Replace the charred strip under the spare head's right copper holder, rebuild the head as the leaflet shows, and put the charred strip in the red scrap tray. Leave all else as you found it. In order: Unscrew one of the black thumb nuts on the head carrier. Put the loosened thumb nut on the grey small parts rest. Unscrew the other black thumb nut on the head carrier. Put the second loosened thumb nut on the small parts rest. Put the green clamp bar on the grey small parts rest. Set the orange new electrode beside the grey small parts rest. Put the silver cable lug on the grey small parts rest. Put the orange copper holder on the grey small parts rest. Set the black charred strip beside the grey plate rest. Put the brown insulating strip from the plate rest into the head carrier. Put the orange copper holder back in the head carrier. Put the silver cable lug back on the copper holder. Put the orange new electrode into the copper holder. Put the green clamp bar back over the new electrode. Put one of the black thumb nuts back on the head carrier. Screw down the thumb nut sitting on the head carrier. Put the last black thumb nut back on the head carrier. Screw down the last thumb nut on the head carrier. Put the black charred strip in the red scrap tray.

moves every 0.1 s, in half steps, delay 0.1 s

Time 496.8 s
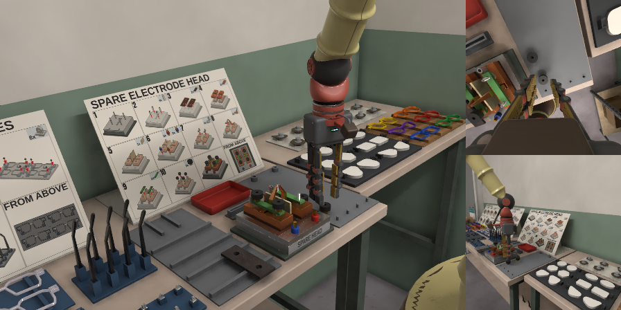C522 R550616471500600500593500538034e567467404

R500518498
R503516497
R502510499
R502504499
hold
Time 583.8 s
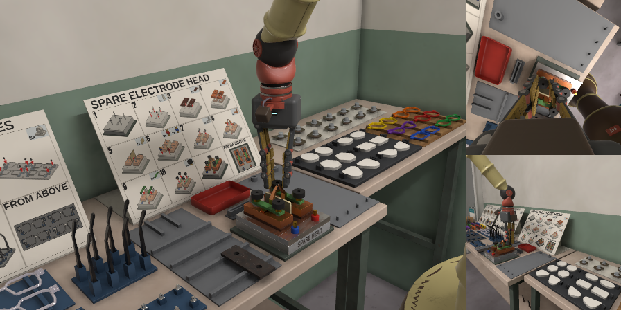C522 R524604467500600500590500456023e556463397

R502496499500610500500
R502496499500610500500
R502496499500610498500
R502496500500608498500
R502496500500608500500
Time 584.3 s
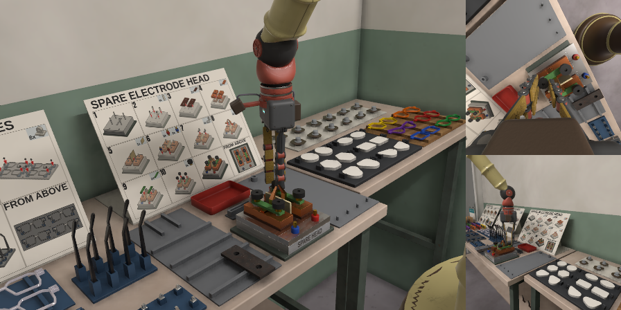C522 R523604467500600500499500400023e555463397

R502496500502610500500
R502496500502604500515
R502496500502564500509
R502496500500522500500
hold
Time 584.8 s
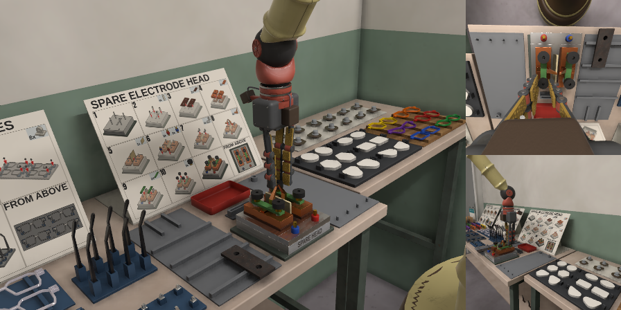C522 R523604467500600500428500430023e555463397

hold
R502496499502500500500
hold
hold
R502498499500492500500
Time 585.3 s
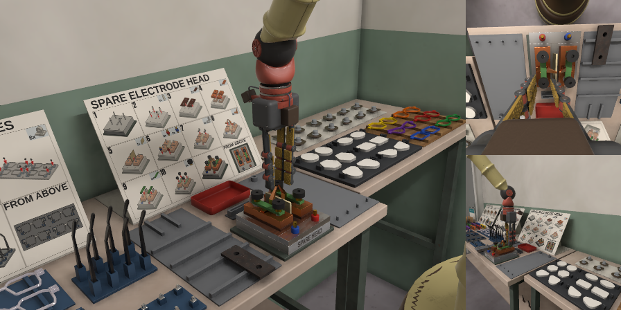C522 R523604467500600500427500432032e556463397

R502498499500454500500
R502496499500414500500
R502496499500396500500
R505496497500394500500
R505498497500394500500
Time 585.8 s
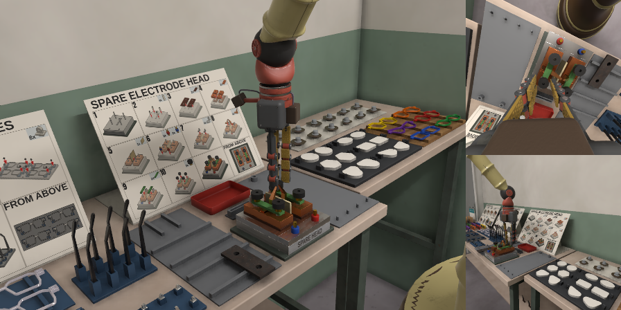C522 R523604467500600500472500404032e555463397

R504496499500394500500
R504498499500392500500
R502496499500392500500
R502498499498392500500
R502496499498392500500
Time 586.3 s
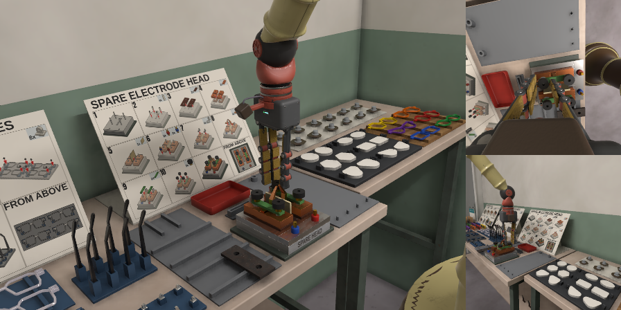C522 R524604467500600501566500425032e556463397

R502496500500394502500
R502496500500394502500
R502498499500394500500
R502496499500398500483
R502496499500430500500
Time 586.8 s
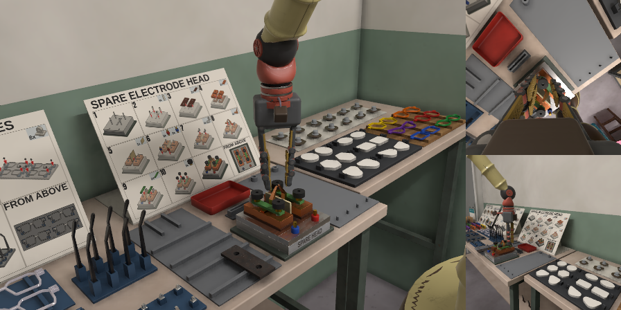C522 R524604467500600500599500515032e556463397

R502496499500466500500
R502496499500488500500
hold
hold
hold
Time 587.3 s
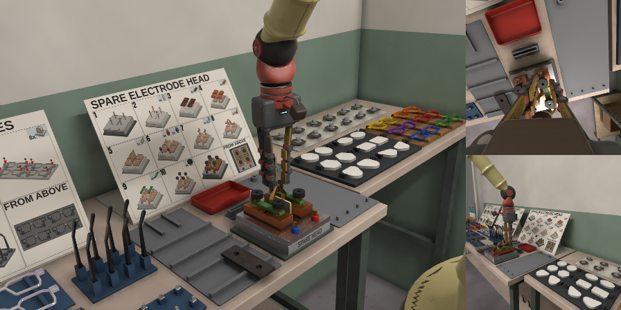C522 R523604467500600500588500547024e556463397

hold
hold
R504498499500548500500
R504498499500596500500
R504498499502616500490
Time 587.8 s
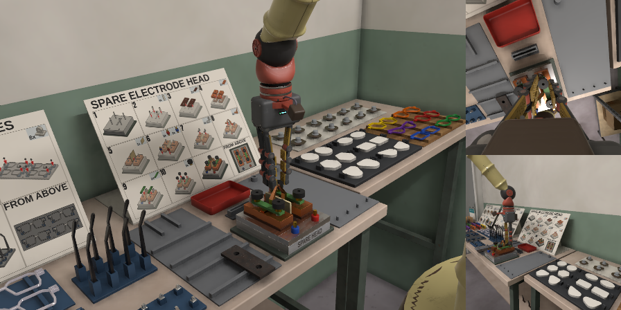C522 R523604467500600500594500535023e556463397

R502498499502616500500
R502498499500616500500
R502498499500616500500
R502498499500616500500
R502496499500616500500
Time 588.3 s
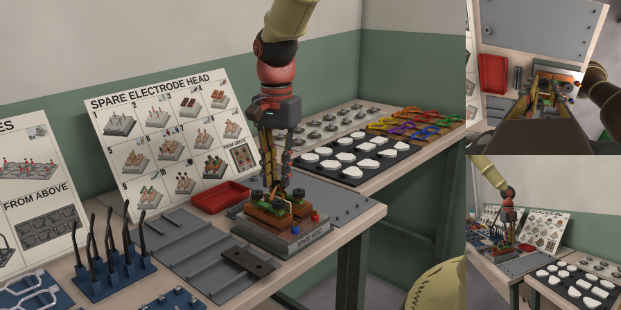C522 R524604467500600500575500434023e556463397

R502498499500616498500
R502498499500616498500
R500496498500616500500
R502496500502612500500
R502496500502590500500
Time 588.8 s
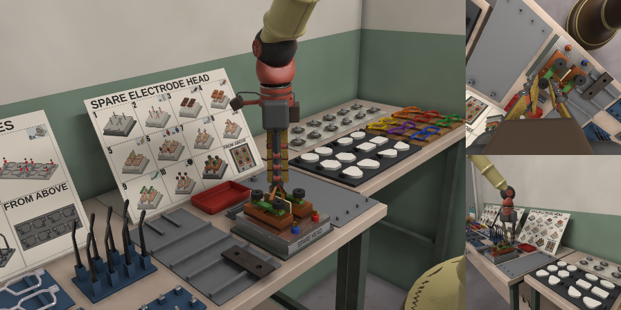C522 R524604467500600500477500403022e556463397

R502496500500564500500
R502496500500542500500
R502496500502530500500
Re493500513
R502496500502506500500
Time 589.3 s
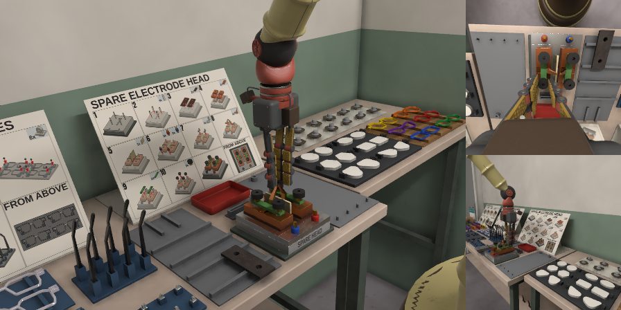C522 R523604467500600500429500429023e555463397

hold
hold
R502496500500502500514
R502496500500502500511
hold
hold
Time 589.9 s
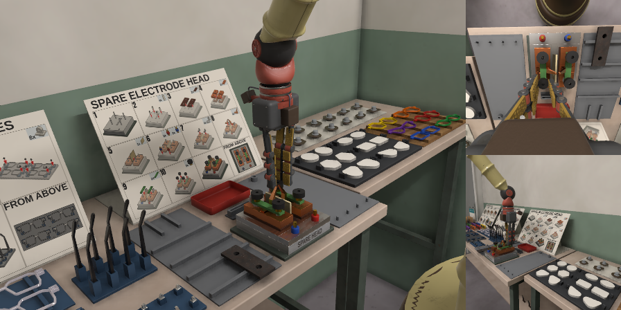C522 R523604467500600500428500431022e555463398

hold
hold
hold
hold
hold
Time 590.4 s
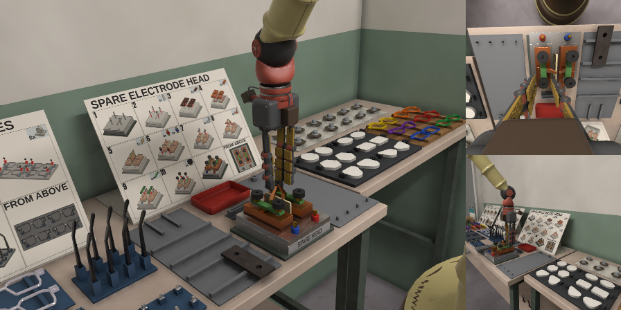C522 R523604467500600500427500431034e555463398

R502496499
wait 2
R502486499
R502476499500500500516
R501466496500496500500
R500464492500486500500
R494470482500462500500
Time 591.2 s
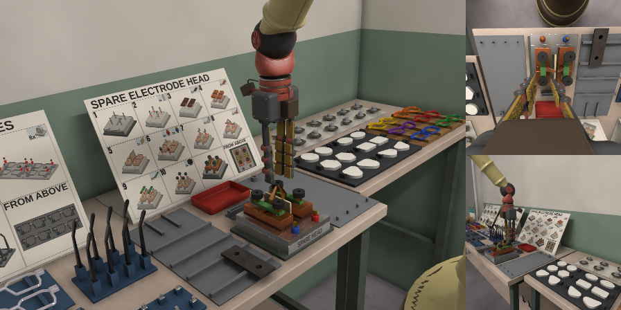C522 R523599467500600500429500429036e556460396

R489480468500438500500
R488486460500424500500
R486490457500416500500
R486492457500412500500
R486496457498412500500
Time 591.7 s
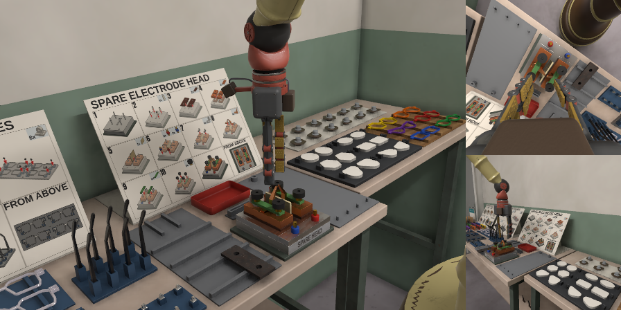C522 R519595458500600501485501401050e556456389

R486498457498412500500
R486498457498412501500
R485500455498412501500
R485502455500414500500
R485502455500414500500
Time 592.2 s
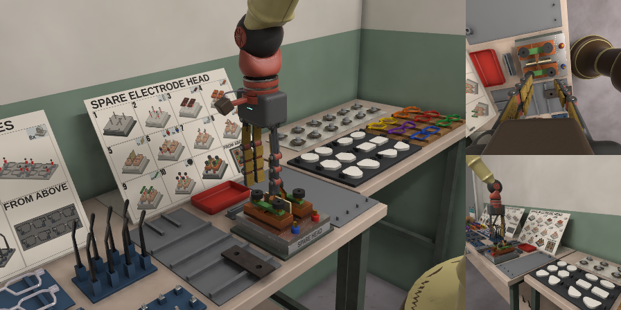C522 R515596446500600500563500423050e554453383

R486504457498412501500
R486508457498412501500
R486510459500412500500
R486512457500414500500
R487516455498414500500
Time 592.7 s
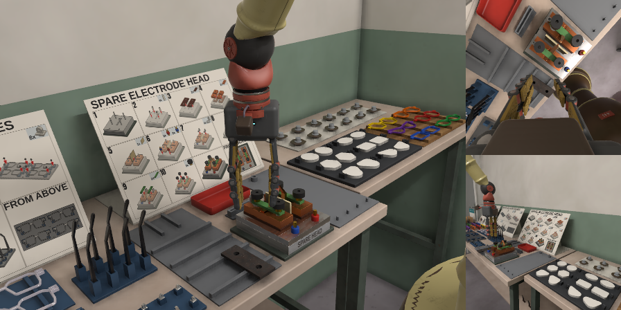C522 R510599435500600501600500494050e552452378

R486522457498414501500
R488528460500418502500
R490534466500434500500
R492536475500452500500
R498530485500472502500
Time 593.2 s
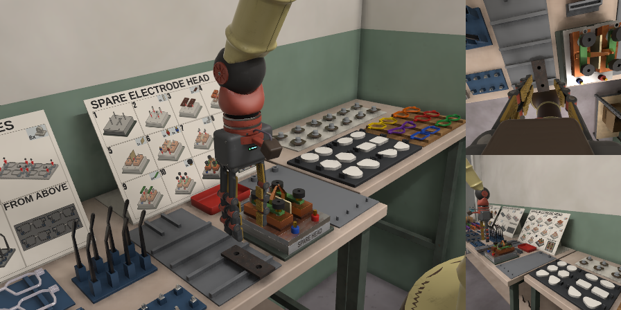C522 R506608425501600500577500563050e546455377

R500520494500488502500
R502506499
R502500499
hold
hold
hold
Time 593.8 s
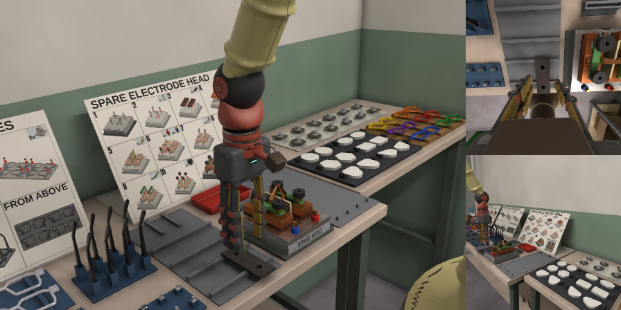C522 R505611424500600500574500567050e545456378

hold
hold
R502498499
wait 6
R500504498
R500512498
R500520498
R502524499
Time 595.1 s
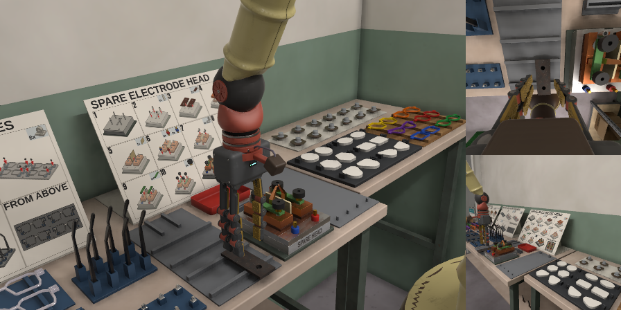C522 R505613424500600500574500567050e544457379

R503526497
R503526497
R502522499
R502514500
R502504500
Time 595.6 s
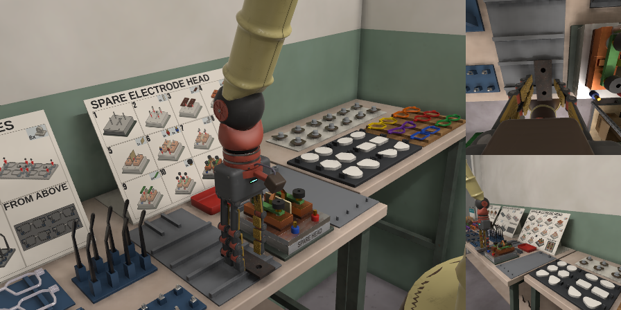C522 R505620424500600500574500567050e541462382

hold
R505498497500500500480
hold
R502496499
hold
